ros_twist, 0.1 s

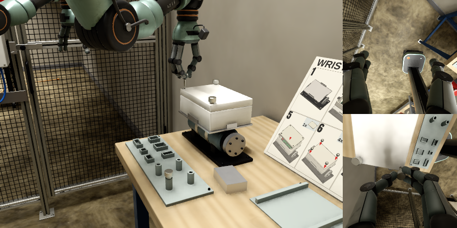R 534 -222 205, -3 2 -100, -96 28 3, 9, tips 0 -13 145, 12 12 146, -12 14 147. L 547 298 242, 0 0 -100, 0 -100 0, 126, tips 0 75 145, 12 -74 147, -12 -74 147. Base. Camera -179 -666 384, 77 54 -34, 57 -82 -1

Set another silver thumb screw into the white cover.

right_twist: {linear: {x: -0.008, y: 0.003, z: -0.014}, angular: {x: 0.00, y: 0.00, z: 0.00}}
right_gripper: {position: 0.000}
right_thumb: {thumb_x: 0.000, thumb_y: 0.000, thumb_z: 0.000}
right_index: {index_x: 0.000, index_y: 0.000, index_z: 0.000}
right_middle: {middle_x: 0.000, middle_y: 0.000, middle_z: 0.000}
left_twist: {linear: {x: 0.000, y: 0.000, z: 0.000}, angular: {x: 0.00, y: 0.00, z: 0.00}}
left_gripper: {position: 0.126}
left_thumb: {thumb_x: 0.000, thumb_y: 0.000, thumb_z: 0.000}
left_index: {index_x: 0.000, index_y: 0.000, index_z: 0.000}
left_middle: {middle_x: 0.000, middle_y: 0.000, middle_z: 0.000}
cmd_vel: {linear: {x: 0.000, y: 0.000}, angular: {z: 0.00}}
